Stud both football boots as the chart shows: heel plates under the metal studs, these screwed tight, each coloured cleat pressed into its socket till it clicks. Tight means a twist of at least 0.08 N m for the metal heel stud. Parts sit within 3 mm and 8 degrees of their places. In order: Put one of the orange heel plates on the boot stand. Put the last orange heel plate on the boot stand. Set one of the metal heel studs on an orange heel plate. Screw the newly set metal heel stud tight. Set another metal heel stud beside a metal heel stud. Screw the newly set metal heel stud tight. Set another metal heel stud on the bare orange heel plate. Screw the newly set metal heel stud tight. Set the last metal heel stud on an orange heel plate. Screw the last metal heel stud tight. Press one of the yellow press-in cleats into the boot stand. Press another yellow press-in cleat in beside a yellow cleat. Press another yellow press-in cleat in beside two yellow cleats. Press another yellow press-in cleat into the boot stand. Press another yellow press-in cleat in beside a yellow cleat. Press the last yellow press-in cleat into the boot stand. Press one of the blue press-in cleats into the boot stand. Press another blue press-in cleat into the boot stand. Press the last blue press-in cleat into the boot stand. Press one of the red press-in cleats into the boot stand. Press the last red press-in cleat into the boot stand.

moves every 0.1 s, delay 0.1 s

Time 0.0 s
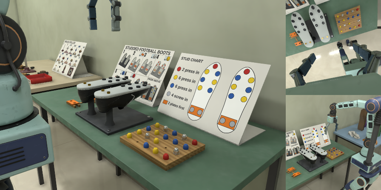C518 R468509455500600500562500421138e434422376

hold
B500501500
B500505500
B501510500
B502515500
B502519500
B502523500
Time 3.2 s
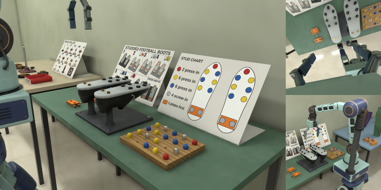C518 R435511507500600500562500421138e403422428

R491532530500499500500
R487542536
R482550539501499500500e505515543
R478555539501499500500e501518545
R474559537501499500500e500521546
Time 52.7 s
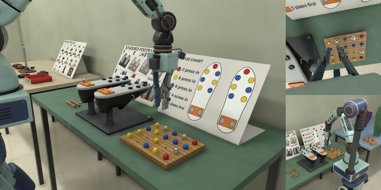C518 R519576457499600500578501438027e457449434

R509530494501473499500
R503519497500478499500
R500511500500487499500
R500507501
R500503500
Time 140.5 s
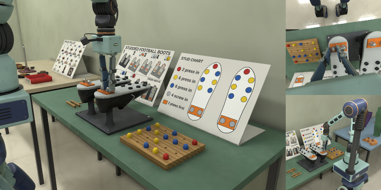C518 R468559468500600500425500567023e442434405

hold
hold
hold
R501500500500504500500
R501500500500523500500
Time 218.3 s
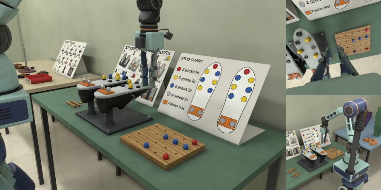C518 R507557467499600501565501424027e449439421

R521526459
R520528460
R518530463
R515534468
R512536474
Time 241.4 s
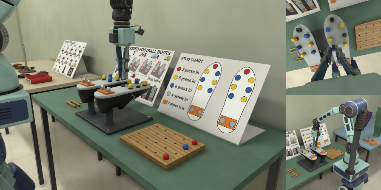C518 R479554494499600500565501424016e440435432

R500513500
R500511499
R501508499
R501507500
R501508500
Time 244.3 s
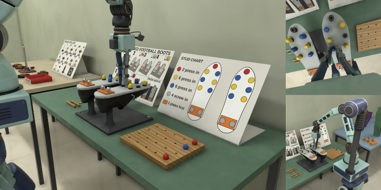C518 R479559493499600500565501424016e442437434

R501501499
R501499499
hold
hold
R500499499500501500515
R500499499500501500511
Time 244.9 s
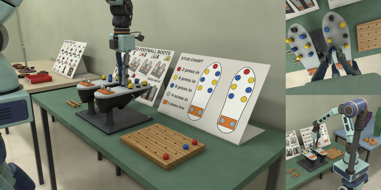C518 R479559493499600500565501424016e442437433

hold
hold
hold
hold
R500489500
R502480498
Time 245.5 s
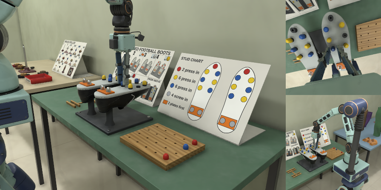C518 R479559493499600500565501424027e441436433

R513483483
R525493467
R532498458
R532499457e507500478
R532503456e510503479
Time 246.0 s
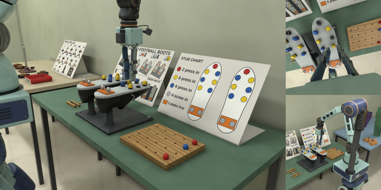C518 R489553481499600501565501424027e441434426

R532509455e512505482
R532513457e514508484
R532515459e517510484
R532517459
R532519459
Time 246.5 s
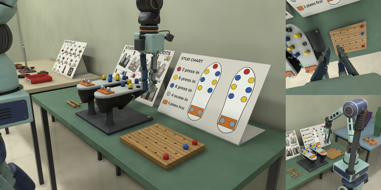C518 R508559455499600501565501424027e451439414

R533521460
R533521462
R533523460
R532524460
R527529466500499499500
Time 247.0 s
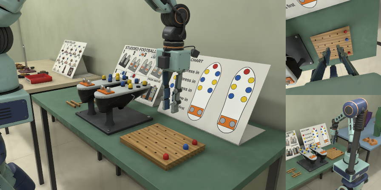C518 R525569435498600500565501424027e461448407

R522534471
R513532482
R505526492
R500516497e505508497
R499508499e501503498
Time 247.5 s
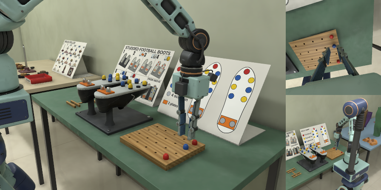C518 R535585422498600501565502424027e470461402

hold
hold
hold
hold
R501508499
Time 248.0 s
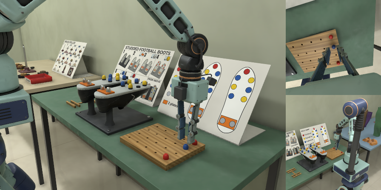C518 R535587422499600501565501424027e471461401

R502516499
R501516499
R500510500
R500505500
hold
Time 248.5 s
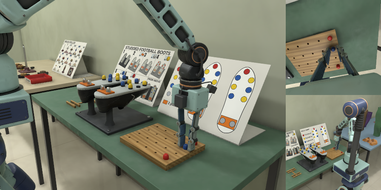C518 R535594422499600500565501424027e473465402

hold
hold
R500500500500500500473
hold
hold
R500500500
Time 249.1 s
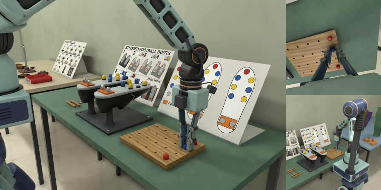C518 R535594422499600500565501424017e473465402

hold
hold
hold
hold
R500492499
R500483500
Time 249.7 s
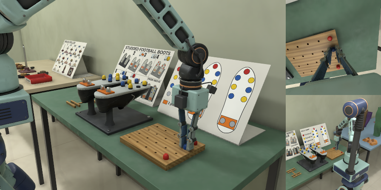C518 R535594422499600500565501424016e473465401

R498472504
R494467511
R488466521
R481468531
R478471538
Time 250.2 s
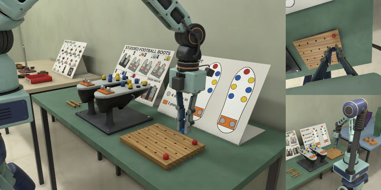C518 R532579426500600501565501424016e467456404

R479475539e485482515
R479476541e485484515
R478476540e484485516
R476477541e484485517
R475478541e484487516
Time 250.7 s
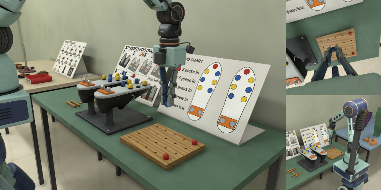C518 R520565448500600500565500424016e457445413

R475479541e485489516
R476478542e486490516
R476480541e488492516
R476484542e490495516
R476492542
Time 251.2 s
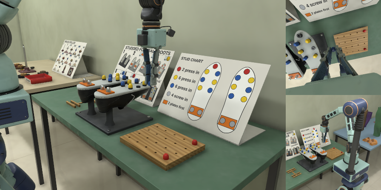C518 R506552471499600500565501424016e448438422

R478499539
R485508528500500500500
R492513516
R497510506
hold
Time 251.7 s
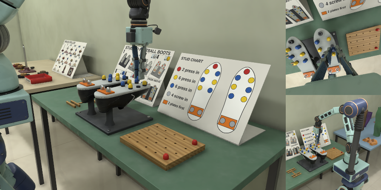C518 R496554488499600500565500424016e447439431

R500500500
hold
R500501500
R500506500
R500511501
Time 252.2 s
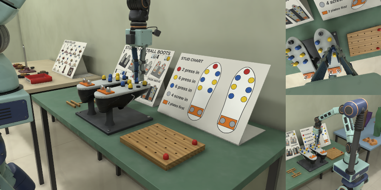C518 R496555488499600500565501424016e448440431

R500512501
R499510500
R499507500
R499505500
R500504501
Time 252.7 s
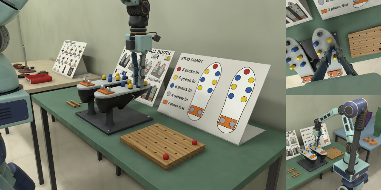C518 R495560489500600500565500424016e449441432

hold
R500502500
R500500500
hold
hold
R500500500500500500515
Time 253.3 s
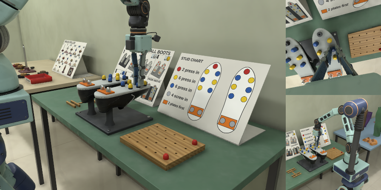C518 R495560489500600500565500424016e449441432

R500500500500500500511
hold
hold
hold
hold
R501489500
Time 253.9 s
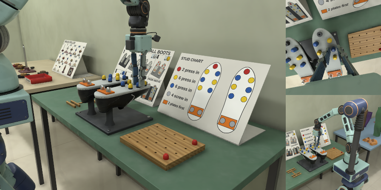C518 R495560489500600500565500424027e449441432

R503480497
R513483483
R524492469
R532500461
R535505458e515507479
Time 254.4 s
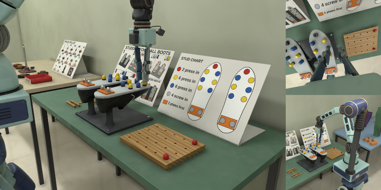C518 R501553482500600500565500424027e448439428

R535512456
R533517457
R532519458
R530518459
R530519459
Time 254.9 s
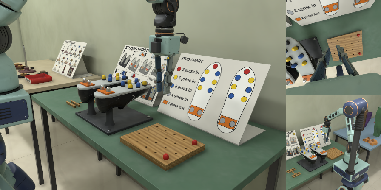C518 R520560459499600500565501424027e457445418

R530519460
R531521460
R530524461
R527531465
R522535472
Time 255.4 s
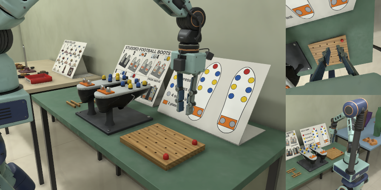C518 R537571437499600500565501424027e468456409

R512532484e514523491
R504526493
R501516499
R500509501
hold
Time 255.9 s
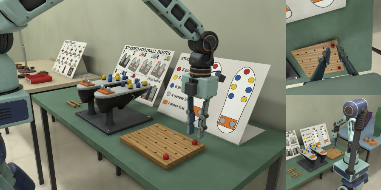C518 R543587428499600500565501424027e475467405

hold
hold
R500508502
R500516503
R500516502
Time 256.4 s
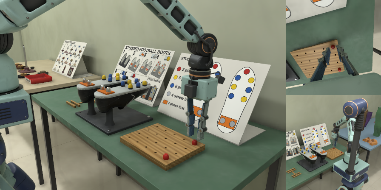C518 R543590429500600500565500424027e476470406

R501511501
hold
R500502500
hold
hold
R500500500500500500473
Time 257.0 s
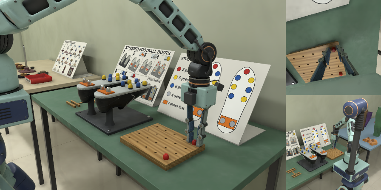C518 R543594430500600500565500424027e477472406

hold
hold
hold
hold
hold
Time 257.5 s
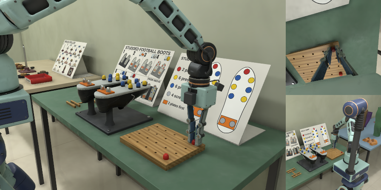C518 R543594430500600500565500424016e477472406

hold
hold
R500492500
R499483501
R496472506
R493465512
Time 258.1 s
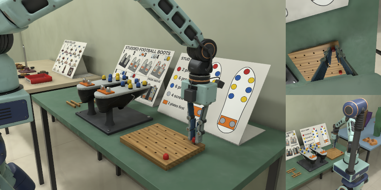C518 R543590430500600500565500424016e476469406

R487464524
R481467535
R477469541
R475472541
R475474542
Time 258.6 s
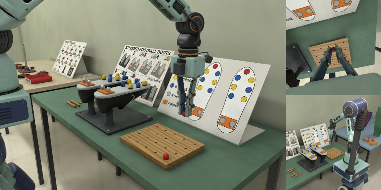C518 R535572444500600500565500424016e467455413

R475474543e485485514
R475475542
R475475542
R474478544
R473482545
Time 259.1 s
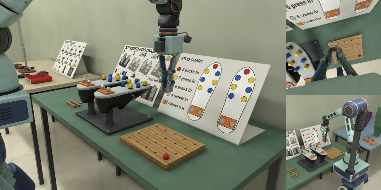C518 R519556470500600500565500424016e456445424

R473486545
R472488547
R472493548
R472498547
R472500546
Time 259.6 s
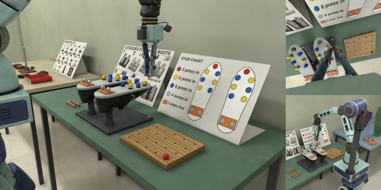C518 R503550495500600500565500424016e451444436

R470500546
R470499546e497507522
R472498547
R474501545
R474505542
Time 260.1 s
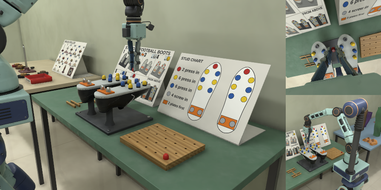C518 R489550518500600499565500424016e449447447

R481510531
R489513518
R496509508
hold
R500499500
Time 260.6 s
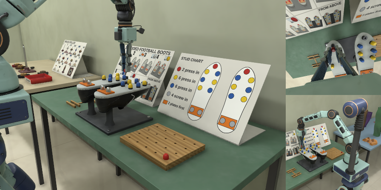C518 R480554532500600500565500424016e447453457

hold
R500501500
R501507501
R502512502
R501513502
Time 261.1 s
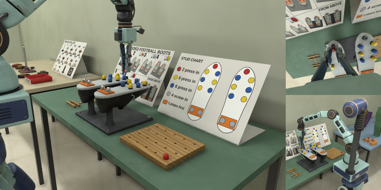C518 R480556533499600500565500424016e448454458

R500511500
R500508500
R500505501
hold
hold
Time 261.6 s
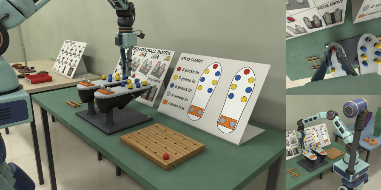C518 R480560533500600500565500424016e448455459

R500502500
R500500500
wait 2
R500500500500500500514
R500500500500500500511
hold
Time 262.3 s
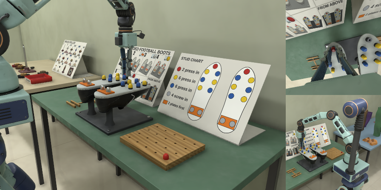C518 R480560533500600500565500424024e448455459

hold
hold
hold
R500489501
R501480498
R506484481
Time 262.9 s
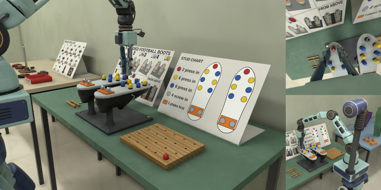C518 R480555533500600500565500424027e447453458

R512494462
R515498453
R515498451
R515498450e501484467
R515498451
